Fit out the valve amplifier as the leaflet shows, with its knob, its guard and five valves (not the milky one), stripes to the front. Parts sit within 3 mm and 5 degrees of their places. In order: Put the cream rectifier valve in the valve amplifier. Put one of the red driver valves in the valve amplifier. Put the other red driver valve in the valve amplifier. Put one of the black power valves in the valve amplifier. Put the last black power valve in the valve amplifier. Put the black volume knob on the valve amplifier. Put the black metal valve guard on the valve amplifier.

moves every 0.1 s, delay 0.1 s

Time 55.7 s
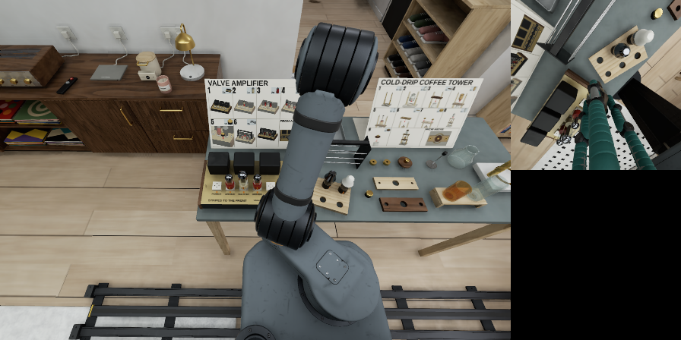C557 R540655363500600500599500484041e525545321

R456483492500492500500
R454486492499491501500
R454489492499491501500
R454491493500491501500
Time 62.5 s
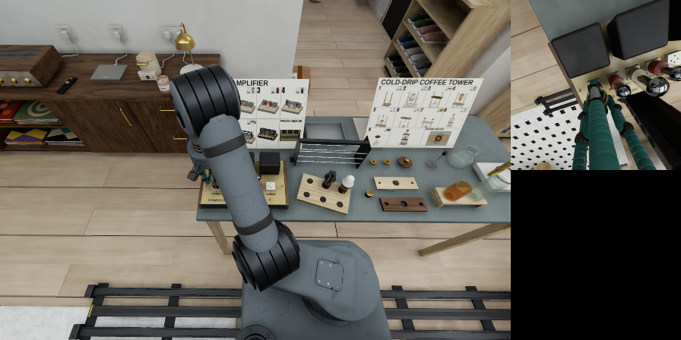C557 R461676354500600500592500539041e480558319

R500498499
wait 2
R500499499500500500514
R499499499500500500512
R499498499
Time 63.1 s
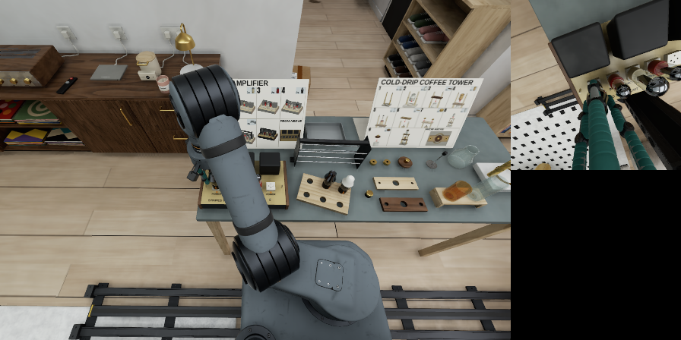C557 R461676353500600501592500539044e479558319

R500496501
R501487501
R501477500
R501470500
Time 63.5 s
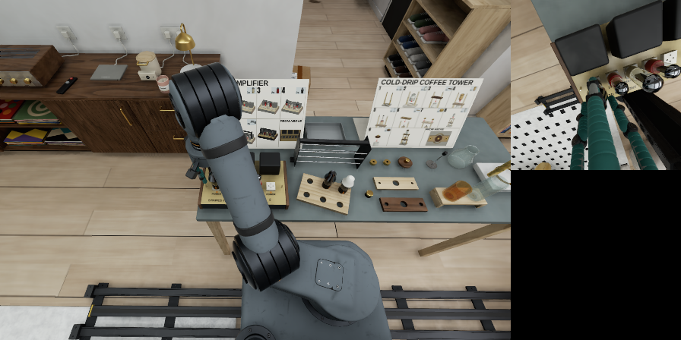C557 R461672353500600501592500539053e480556317

R500468500
R500473500
R500479500
R500488500
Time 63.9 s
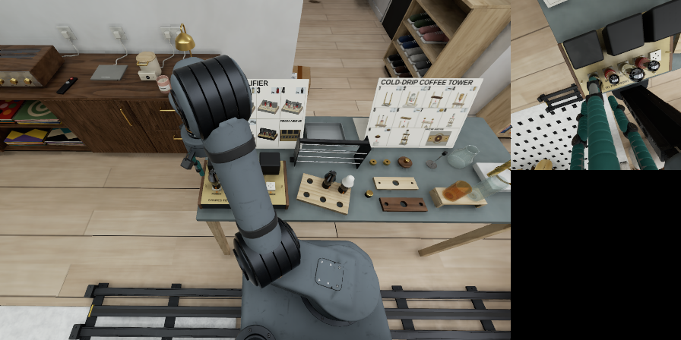C557 R461659354500600501592500539053e484550312

R499495500
hold
hold
hold
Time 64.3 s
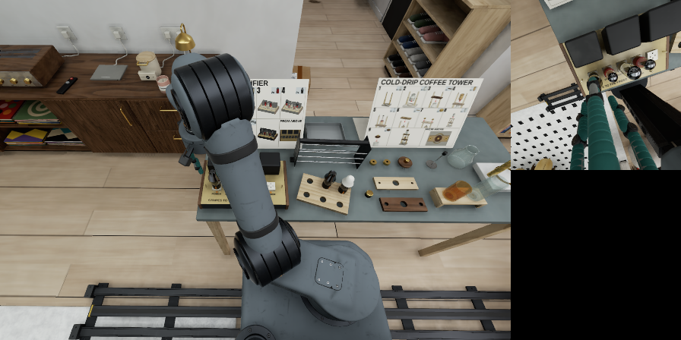C557 R461657354500600501592500539053e485549311

R511498501500497500500
R523496502500494500500
R535494502499491500500
R543494503499489500500
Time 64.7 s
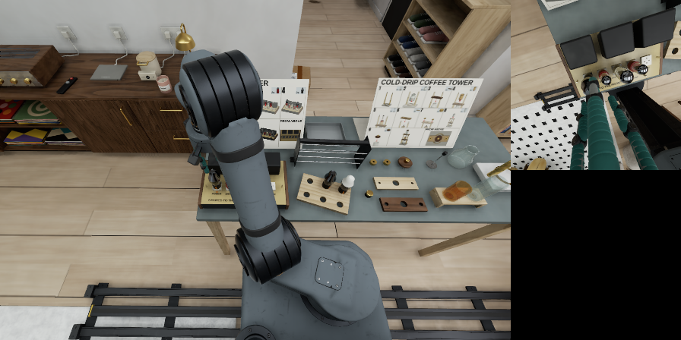C557 R468655354500600501589500545053e488548310

R546496503500488500500
R547499503500488500500
R547501503499487499500e520496502
R549502503499486499504
